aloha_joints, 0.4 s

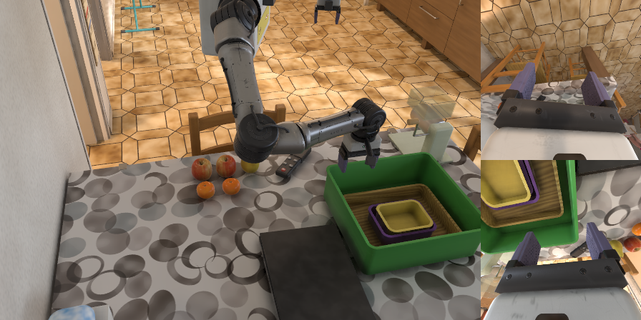R joints 33 60 -45 109 64 -91 104, 445 -370 239, 0 0 -100, -91 -41 0, 80. L joints 8 111 -43 127 88 -51 -56, 282 499 318, 0 0 -100, 99 10 0, 80. Torso joints 480. Camera 330 -1414 1083, -17 75 -64, 98 22 0
[0.147, 1.945, -0.747, 2.224, 1.534, -0.885, -0.975, 0.85, 0.583, 1.050, -0.784, 1.904, 1.124, -1.595, 1.812, 0.85, 0.480]

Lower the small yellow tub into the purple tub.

done
